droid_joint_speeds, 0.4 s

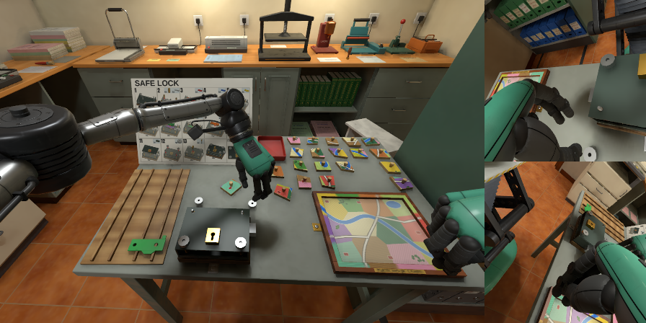R joints -3 63 28 133 112 -98 -50, 295 -262 1002, 0 0 -100, -3 100 0, 0, tips 15 58 119, 22 45 123, 5 40 120, -10 42 57, -21 42 52. L joints 94 22 -97 67 128 -83 -95, 493 30 902, 0 0 -100, 71 70 0, 34, tips 15 -23 124, 24 -72 125, 6 -71 126, -10 -41 66, -21 -39 60. Torso joints 244. Base. Head 6 34. Camera 142 10 1304, 75 9 -66, 11 -99 -1

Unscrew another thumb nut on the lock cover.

[-0.01, -0.01, 0.00, 0.00, -0.01, 0.00, 0.00, 1.00, 0.000, 0.000, 0.000, 0.000, 0.000, 0.000, 0.000, 0.000, 0.000, 0.000, 0.000, 0.000, 0.000, 0.000, 0.000, 0.00, -0.05, -0.01, 0.12, -0.06, -0.29, -0.42, 0.65, 0.000, 0.000, 0.000, 0.000, 0.000, 0.000, 0.000, 0.000, 0.000, 0.000, 0.000, 0.000, 0.000, 0.000, 0.000, 0.004, 0.000, 0.000, 0.000, 0.00, 0.00]
